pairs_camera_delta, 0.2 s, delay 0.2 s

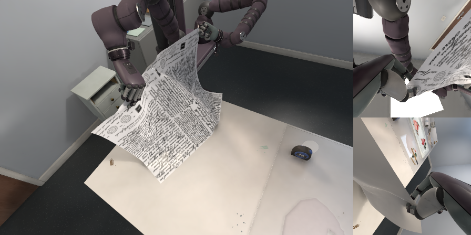R -169 -47 597, -33 78 53, 83 50 -23, 0, tips 13 36 139, 16 46 143, 7 37 65, -9 36 57, -23 35 52. L 106 -412 834, -43 34 -83, 84 50 -23, 0, tips 9 -34 140, 16 -45 143, 7 -38 65, -9 -36 58, -23 -35 52. Camera 1754, -13 -57 -81

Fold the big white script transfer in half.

R: position x=+0 y=+5 z=+11 rotation rx=+1.0 ry=-1.5 rz=+0.9 thumb thumb_x=+3 thumb_y=+9 thumb_z=-2 index index_x=+2 index_y=-14 index_z=-6 middle middle_x=+0 middle_y=+0 middle_z=+1 ring ring_x=+0 ring_y=-1 ring_z=+0 little little_x=+0 little_y=-1 little_z=+0 | L: position x=-2 y=+6 z=+12 rotation rx=+1.2 ry=-1.4 rz=+0.8 thumb thumb_x=+6 thumb_y=-10 thumb_z=-2 index index_x=+2 index_y=+12 index_z=-6 middle middle_x=+0 middle_y=+0 middle_z=+0 ring ring_x=+0 ring_y=+0 ring_z=+0 little little_x=+0 little_y=+0 little_z=+1
